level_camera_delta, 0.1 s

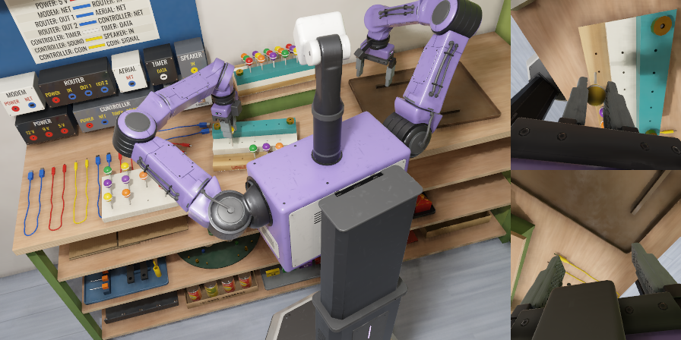R 299 988 1313, 0 100 0, 80 0 -60, 94. L -174 999 1111, 0 100 0, 34 0 94, 24. Base. Camera 1159, -7 73 68, 100 9 0

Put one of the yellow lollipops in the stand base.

R500500500500500500501 L524537502500500499494 B500500500
